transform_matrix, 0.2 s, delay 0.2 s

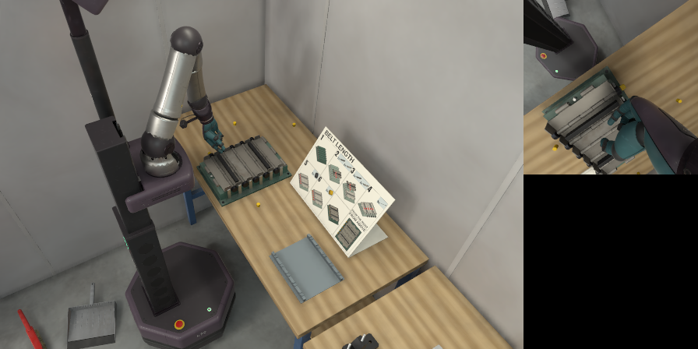R 330 93 141, 32 -76 -57, -8 57 -82, 14, tips 15 26 124, 15 67 126, 7 43 74, -10 40 66, -21 39 60. Base. Camera -173 -1131 1488, 32 57 -75, 87 -49 1
matrix: -0.946 -0.078 0.316 0.330 -0.301 0.574 -0.762 0.093 -0.122 -0.815 -0.566 0.141; gripper: 0.014; thumb: 0.015 0.026 0.124; index: 0.015 0.067 0.126; middle: 0.007 0.043 0.074; ring: -0.010 0.040 0.066; little: -0.021 0.039 0.060
base: 0.000 0.000 0.000

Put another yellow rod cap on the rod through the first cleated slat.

matrix: -0.894 -0.169 0.416 0.341 -0.389 0.754 -0.529 0.014 -0.224 -0.635 -0.740 0.142; index: 0.014 0.068 0.126; middle: 0.006 0.043 0.074
